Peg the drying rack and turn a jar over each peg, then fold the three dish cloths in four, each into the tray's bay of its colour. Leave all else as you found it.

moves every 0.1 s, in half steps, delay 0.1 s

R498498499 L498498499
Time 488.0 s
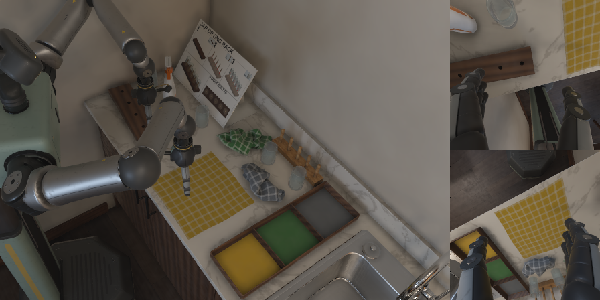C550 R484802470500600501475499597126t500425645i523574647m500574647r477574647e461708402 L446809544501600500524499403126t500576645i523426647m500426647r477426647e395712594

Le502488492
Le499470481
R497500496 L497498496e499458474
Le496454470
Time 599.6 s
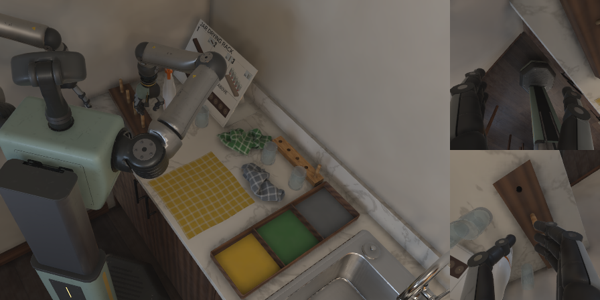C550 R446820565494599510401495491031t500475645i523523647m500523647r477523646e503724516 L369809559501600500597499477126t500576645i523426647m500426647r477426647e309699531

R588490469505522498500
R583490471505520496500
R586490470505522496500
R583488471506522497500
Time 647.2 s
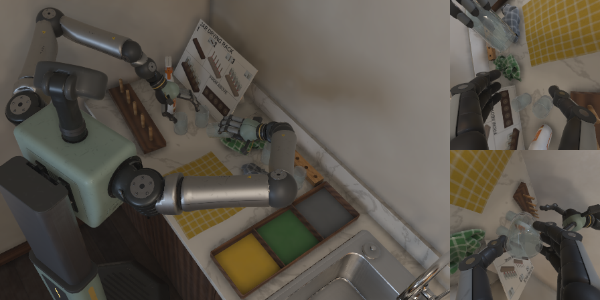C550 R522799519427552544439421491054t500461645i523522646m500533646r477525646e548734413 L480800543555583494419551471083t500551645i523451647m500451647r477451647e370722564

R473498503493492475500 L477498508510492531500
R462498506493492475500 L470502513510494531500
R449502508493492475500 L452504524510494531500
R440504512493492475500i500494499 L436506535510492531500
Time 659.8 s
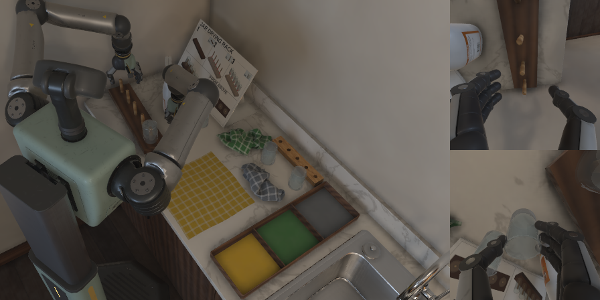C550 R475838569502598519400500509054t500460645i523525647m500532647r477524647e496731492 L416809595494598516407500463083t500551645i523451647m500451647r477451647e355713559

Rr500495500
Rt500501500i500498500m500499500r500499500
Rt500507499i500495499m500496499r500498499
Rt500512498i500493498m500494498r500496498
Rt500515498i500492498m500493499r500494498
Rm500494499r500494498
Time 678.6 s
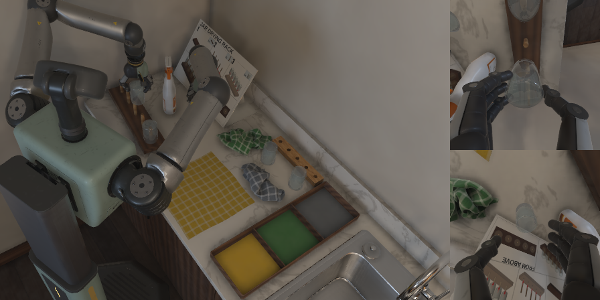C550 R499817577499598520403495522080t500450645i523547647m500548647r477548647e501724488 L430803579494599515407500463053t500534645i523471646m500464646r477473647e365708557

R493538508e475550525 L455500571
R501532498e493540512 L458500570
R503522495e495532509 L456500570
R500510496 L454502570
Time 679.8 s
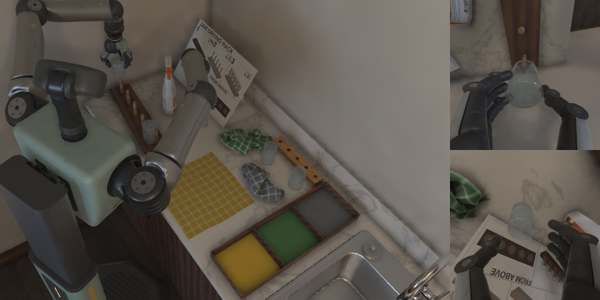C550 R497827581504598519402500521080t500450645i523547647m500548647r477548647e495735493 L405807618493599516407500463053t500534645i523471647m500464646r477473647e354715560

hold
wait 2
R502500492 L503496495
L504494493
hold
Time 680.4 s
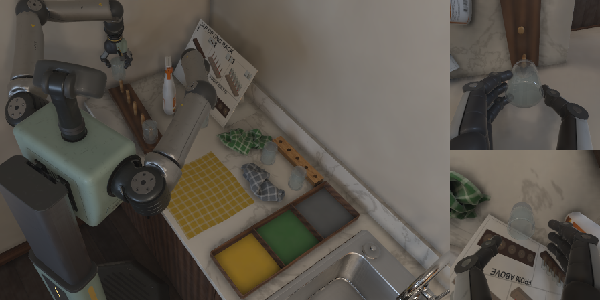C550 R497827581504598519402500521080t500450645i523547647m500548647r477548647e495735493 L405807617493598516407500463053t500534645i523471647m500464646r477473647e354715560

hold
hold
R506502494 L499506497
R508506493 L501514498
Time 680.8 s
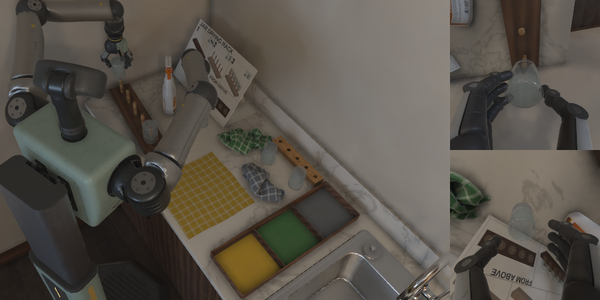C550 R497827580504598519402500521080t500450645i523547647m500548647r477548647e495735493 L405807617493598516407500463053t500534645i523471647m500464646r477473647e355715560

R506510494 L502522497
R503514495 L502524497
R500516496 L500532496e504534514
R498518495 L502536497e501540514
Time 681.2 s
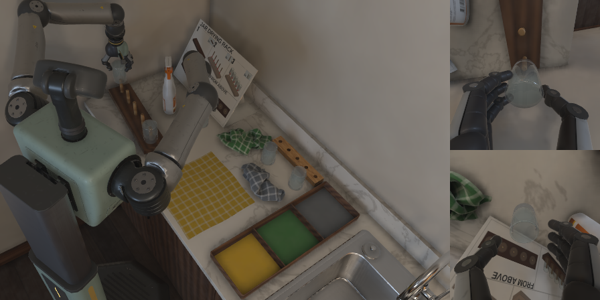C550 R498829580504598519402500521080t500450645i523547647m500548647r477548647e496736493 L405812617493598516407500463053t500534645i523471647m500464646r477473647e355717561

R497518496 L499538497e505534512
R500518496 L499536497
R501516494 L500532496
R501514494 L502526497
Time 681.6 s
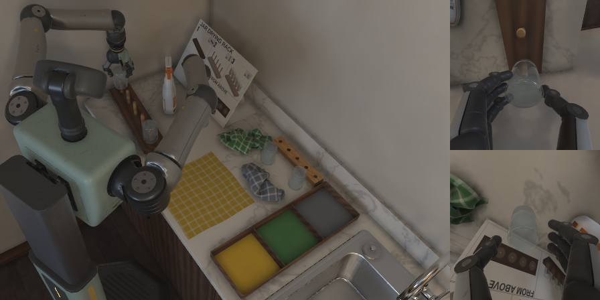C550 R498834580504598519402500521080t500450645i523547647m500548647r477548647e496739494 L405821617493599516407500463053t500534645i523471647m500464646r477473647e355724564

R500512496 L500524496e504530509
R500508496 L500518496
R500506496 L497514496
R500504496 L502508497
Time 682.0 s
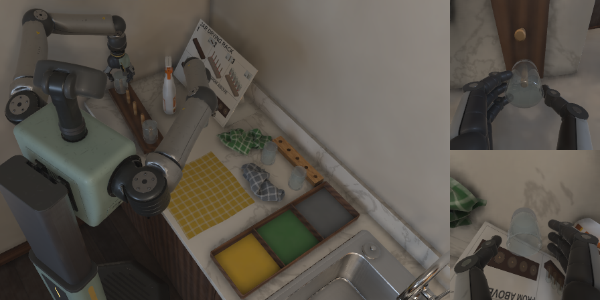C550 R498837580504598519402500521080t500450645i523547647m500548647r477548647e495741494 L405827617493598516407500462053t500534645i523471647m500464646r477473647e354729565

L502502497
R501500494 L500500496
hold
R498498495
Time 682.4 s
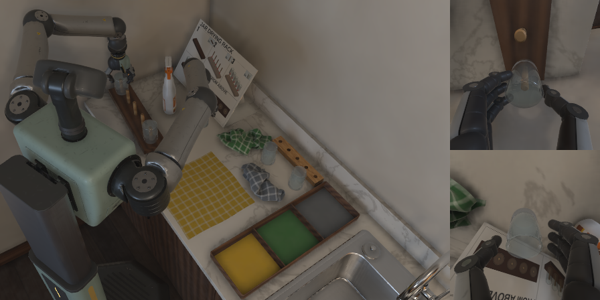C550 R498838580504598519402500521080t500450645i523547647m500548647r477548647e495742494 L406829617493598516407500462053t500534645i523471647m500464646r477473647e355730565

hold
hold
Rt500502500i500499500m500498500r500499500 Lt500490498i500506499m500505500r500505499
Rt500505500i500496500m500495500r500496500 Lt500497500i500502500m500502500r500502500
Lt500501500i500499500m500499500r500499500
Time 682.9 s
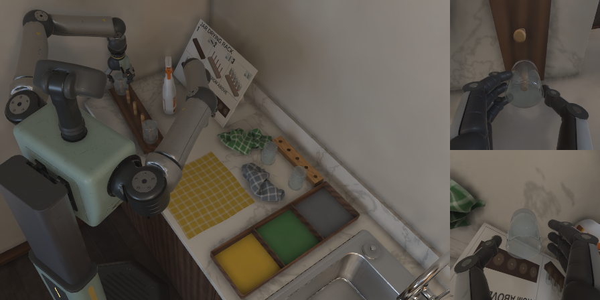C550 R498838580504598519402500521079t500450645i523547647m500547647r477547647e495742494 L405829617493598516407500462053t500534645i523471647m500464646r477473647e354730565

Rt500504500i500496500m500495500r500495500
Rt500503500i500496500m500495500r500495500 Lt500501500i500499500m500499500r500499500
Ri500496500m500495500r500495500 Li500499500m500499500r500499500
Rt500502500i500495500m500495500r500495500 Lt500503500i500497500m500497500r500497500
Rt500504500i500495500m500495500r500495500 Lt500507500i500491500m500494500r500490500
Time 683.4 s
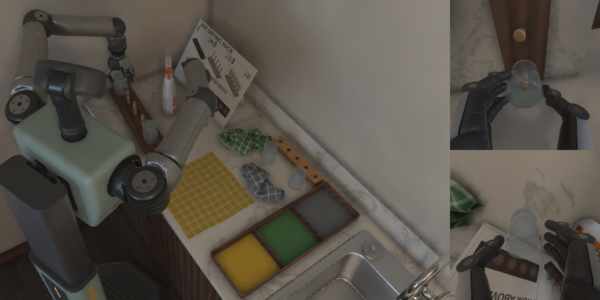C550 R498838580504598519402500521067t500455645i523541647m500540647r477540647e495742494 L405829617493598516407500462057t500536645i523469647m500462646r477471647e354730565

Rt500505500i500495500m500495500r500495500 Lt500510500i500488500m500490500r500484499
Ri500495500m500495500r500495500 Lt500511500i500487500m500489500r500484500
Rt500505500i500495500m500495500r500495500 Lt500509500i500490500m500491500
Rt500505500i500494500m500495500r500495500 Lm500495500r500494500
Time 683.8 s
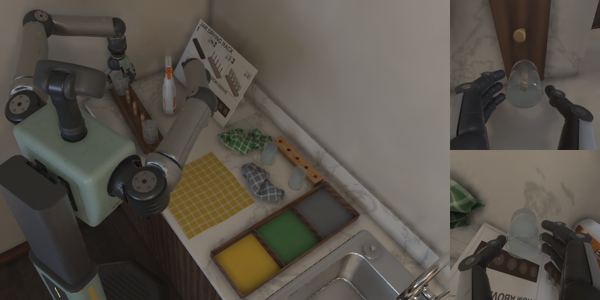C550 R498838580504598519402500521058t500459645i523535647m500534647r477535647e495742494 L405829617493598516407500462076t500546645i523457647m500452647r477456647e354730565

Rt500505500i500494500m500499500r500495500 Lt500503500m500499500
Rt500501500i500494500r500495500 Lm500501500
Ri500494500r500494500 Lm500502500
Rt500499500i500494500r500494500 Lm500502500
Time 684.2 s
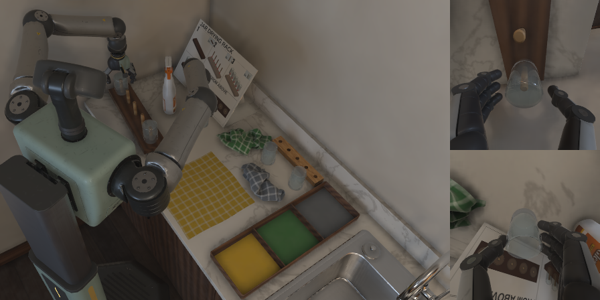C550 R498838580504598519402500521055t500462645i523529647m500534647r477529647e495742494 L405829617493598516407500462082t500549645i523453647m500450647r477452647e354730565

Ri500494500r500494500 Lm500502500
Ri500494500r500494500
Ri500499500r500494500
Rt500501499i500498499r500499499
Rt500507499i500496499m500497500r500498499
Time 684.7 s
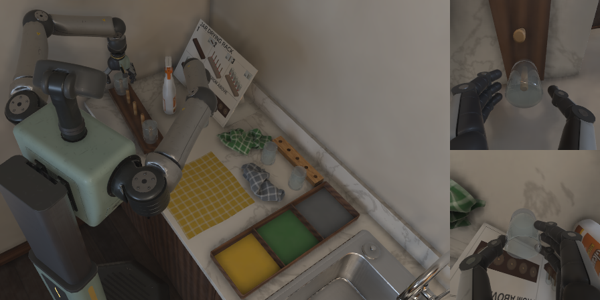C550 R498838580504598519402500521056t500460645i523524647m500533647r477523647e495742494 L405829617493598516407500462081t500550645i523453647m500452647r477452647e354730565

Rt500512498i500494498m500494499r500496498
Rt500515498i500492498m500493499r500493498
R500498496
Rt500514498i500492498m500493499r500492498
hold
hold
Ri500492498
hold
L499498497
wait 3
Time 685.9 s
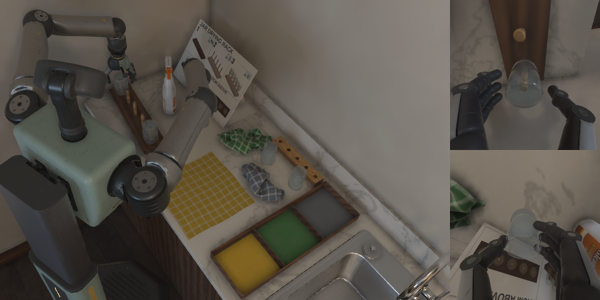C550 R498838580504598519402500521052t500463645i523523647m500532647r477522646e495742494 L405829617493598516407500462081t500550645i523453647m500452647r477452647e354730565

R500486496
R500470496
R501452494
R502438492 L500494496
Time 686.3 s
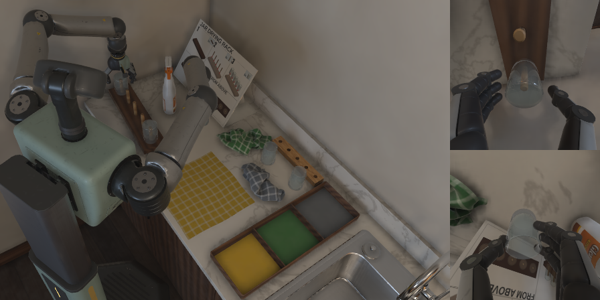C550 R498833580504598519402500521052t500463645i523523647m500532647r477522646e496738493 L405829618493598516407500462081t500550645i523453647m500452647r477452647e354730565

R502420492502500501500 L500478496
R503416486502500505500 L501458494
R509424471507502516500 L509436484
R517442457512504523500 L518426469
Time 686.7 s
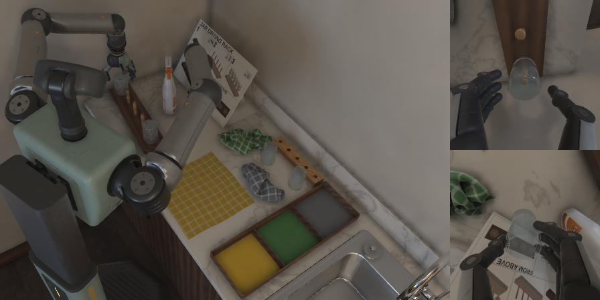C550 R498818579501598520402496521052t500463645i523523647m500532647r477522646e498730491 L405823617493598516407500462081t500550645i523453647m500452647r477452647e354728565

R522460448514504528500 L535440446
R522474448517504530500e597506421 L544464430
R519482449516504532500e591516416 L546480423e524480495
R516482452516502532500e579524416 L547486421e534466492
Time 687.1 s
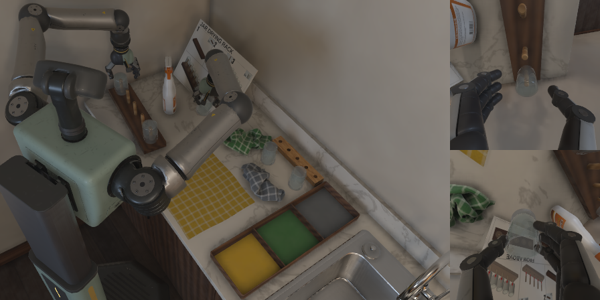C550 R503810569482593532406474523052t500463645i523523647m500532647r477522646e521726474 L413812605493598516407500463081t500550645i523453647m500452647r477452647e354722563

R516480452516502532500 L547490421e539470492
R517478450517504530500 L548490419e539482497
R519482449517504530500 L548488419e541484496
R519480451516502532500 L547488421500500500500e548470488
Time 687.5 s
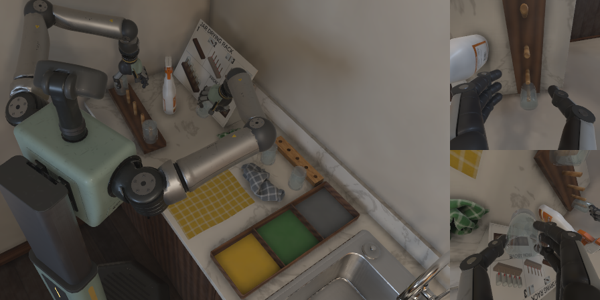C550 R506806559463582544415451521052t500463645i523523647m500532647r477522646e537732455 L424810588493598516407500462081t500550645i523453647m500452647r477452647e360716561

R519482451516502532500 L549488422e552470486
R518482452517504530500 L548488424498500499500e550482489
R515486453517504530500 L552488428497502494500e543492492
R511488456517502530500 L557488436497504489500e535496495
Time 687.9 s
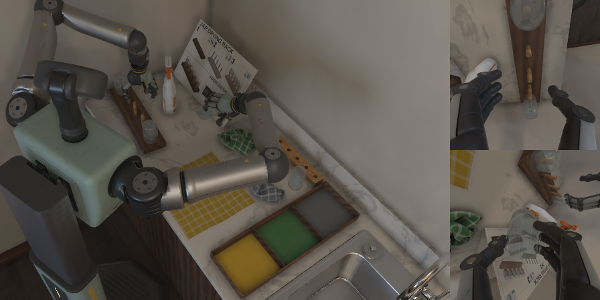C550 R511802549447565555430430515052t500462645i523522647m500532647r477522646e546741435 L436808572494598516407501463081t500550645i523453647m500452647r477452647e370710559

R510490458516502532500 L565486442493506484500e529500498
R508492461516502532500 L570484450491506479500e522504498
R507496463516504529500 L571484455492506477500
R505496462517504530500 L571484455492506477500
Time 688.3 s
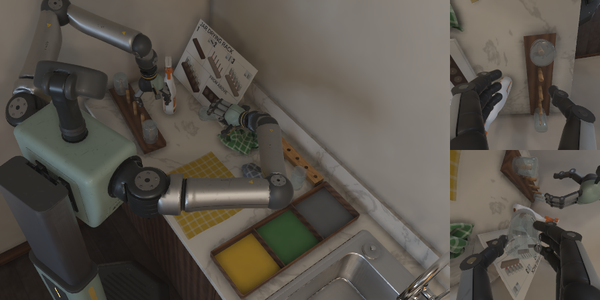C550 R513800540436544563448415507052t500462645i523522647m500532647r477522646e549751420 L451805559507599512407511466081t500550645i523453647m500452647r477452647e376709558

R506494460517504530500 L572484453490506476500
R506496460517502530500 L571484455490508476500
R506496460517502530500 L566484459491508472500
R505496462517504530500 L558486466490508469500
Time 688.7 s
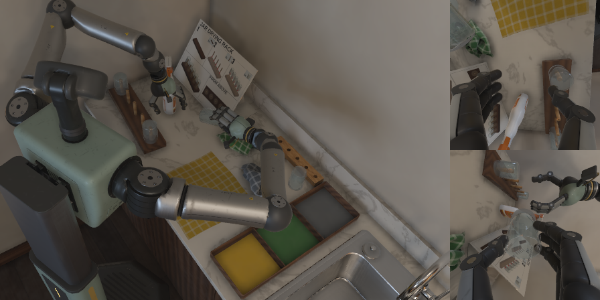C550 R516799531430518569471404496052t500462645i523522647m500532647r477522646e548761405 L470801549528596504409528471081t500550645i523453647m500452647r477452647e379714559

R503496467515504527500 L538492478488510468500
R502498471512502523500 L521494487486510467500
R501496482509502517500 L513496493486510467500
R499498486508502511500 L512498495488510468500
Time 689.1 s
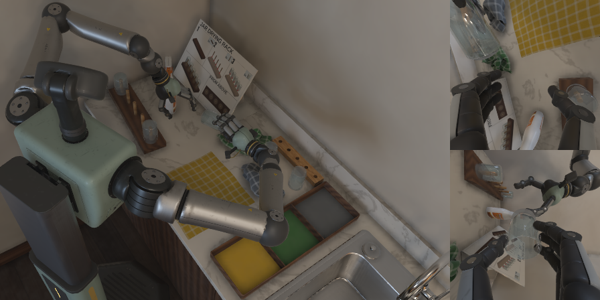C550 R517799525430501571486402488052t500462645i523522647m500532647r477522646e547766400 L478800545547588494414544473081t500550645i523453647m500452647r477452647e373720563

L512498495488508468500
R497500496501500503500 L513496493489508466500
R498498499 L513496493488510468500
L514498496486510467500
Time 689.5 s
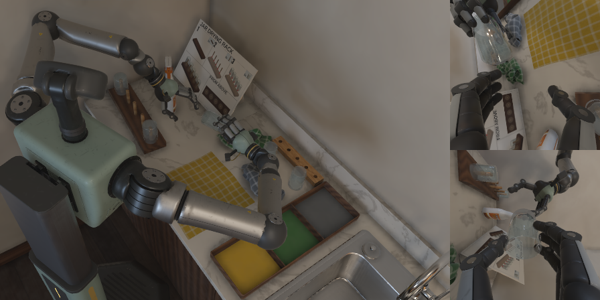C550 R517799524431497572490401486052t500462645i523522647m500532647r477522646e546768398 L481799544566574484425561475081t500550645i523453647m500452647r477452647e361731566

L514498496486510467500e465552505
L512498495488508468500e471544502
L513496493488508468500
L515496494488510468500
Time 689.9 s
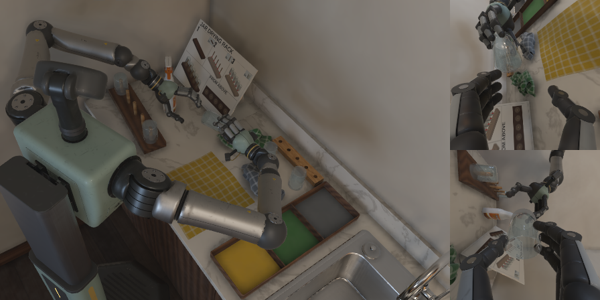C550 R517799524431497572490401486052t500462645i523522647m500532647r477522646e546768398 L485798543579555473439575473081t500550645i523453647m500452647r477452647e353741567

L515496494489510466500
L515498494489508466500
L515498494488508468500
L515498494487508470500
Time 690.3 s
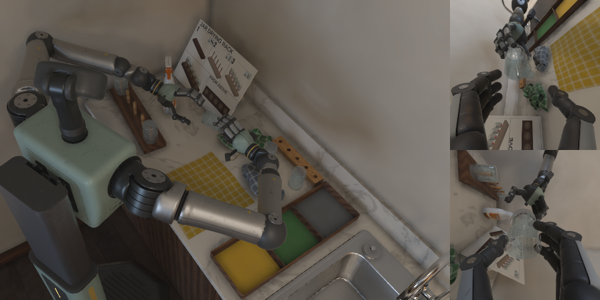C550 R517798524431497572490401486052t500462645i523522647m500532647r477522646e546769398 L489797542588532464457586471081t500550645i523453647m500452647r477452647e351753567

L512498495490508474500
L509498496492506477500
L507498495493504480500
L503500495496504486500
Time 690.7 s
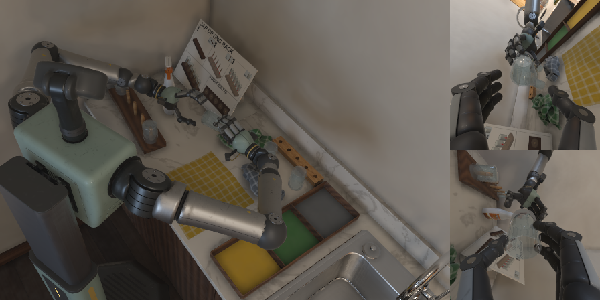C550 R517799524431497572490401486052t500462645i523522647m500532647r477522646e546769398 L492797542590512458472590467081t500550645i523453647m500452647r477452647e353762566

L499500497497502494500
hold
hold
hold
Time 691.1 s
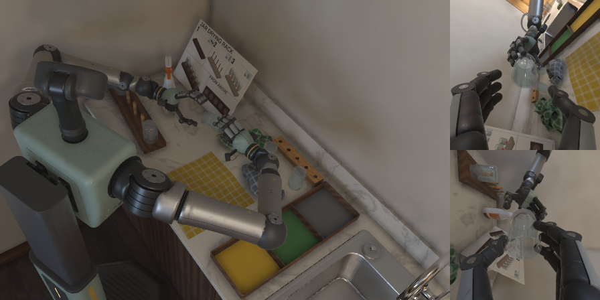C550 R517798524431497572490401486052t500462645i523522647m500532647r477522646e546769398 L493797541590507457476591465081t500550645i523453647m500452647r477452647e354766566

hold
hold
R495496502
R494496503 L496498500
Ri500493498m500492498r500494498
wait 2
